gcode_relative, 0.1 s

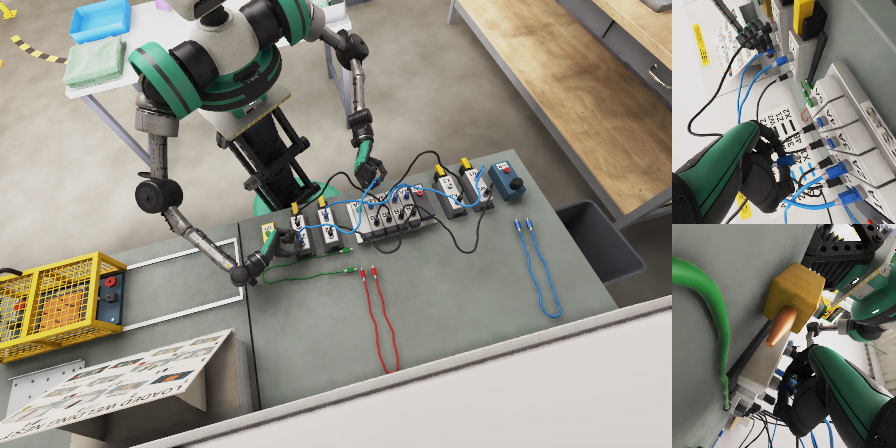R 470 -192 74, 56 80 -22, -82 57 -1, 2, tips 17 34 106, 18 57 108, 7 45 63, -10 43 56, -22 41 51. L 540 94 146, 94 4 -35, -4 100 -1, 2, tips 17 -34 106, 19 -57 108, 6 -45 63, -11 -43 56, -22 -42 51. Base. Camera 900 -344 992, -38 26 -89, 69 71 -9

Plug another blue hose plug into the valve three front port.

T1 G91 G1 X0.0 Y0.0 Z0.0 A0.0 B0.0 C0.0 S0.0
T2 G91 G1 X0.0 Y0.0 Z0.0 A0.0 B0.0 C0.0 S0.0
